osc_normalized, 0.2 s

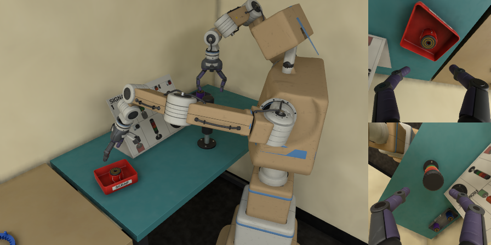R 335 -125 303, 1 0 -100, 98 21 1, 80, tips 0 -49 146, 0 48 146. L 633 273 154, 43 0 -90, 1 100 0, 80, tips 0 49 146, 0 -48 146. Base. Camera 21 1102 871, 29 -81 -51, -94 -33 -1

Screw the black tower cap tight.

[-0.087, -0.131, 0.070, 0.002, -0.003, 0.300, -0.28, 0.000, 0.000, 0.000, 0.000, 0.000, 0.000, 0.000, 0.000, 0.000, 0.000, 0.000, 0.000, -0.28, 0.000, 0.000, 0.000, 0.000, 0.000, 0.000, 0.000, 0.000, 0.000]
